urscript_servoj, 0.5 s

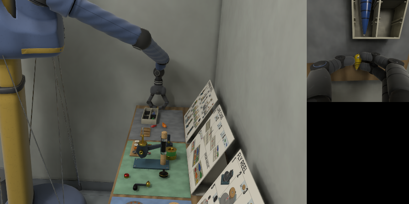R joints 66 -1 -103 54 -66 -13 -13, 784 146 8, -1 0 -100, -92 38 0, 12, tips 0 -19 160, 15 15 161, -15 15 161. Torso joints 920. Camera 170 -2038 811, 24 92 -32, 97 -25 3
servoj([1.1441, -0.0255, -1.7900, 0.9343, -1.1545, -0.2244, -0.2202])
rq_move(236)
set_thumb([0.000, -0.019, 0.160])
set_index([0.015, 0.015, 0.161])
set_middle([-0.015, 0.015, 0.161])
set_torso([0.920])

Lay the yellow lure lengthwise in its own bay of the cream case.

servoj([1.1436, -0.0258, -1.7903, 0.9329, -1.1538, -0.2241, -0.2211])
rq_move(255)
set_thumb([0.000, -0.014, 0.156])
set_index([0.015, 0.011, 0.159])
set_middle([-0.015, 0.010, 0.158])
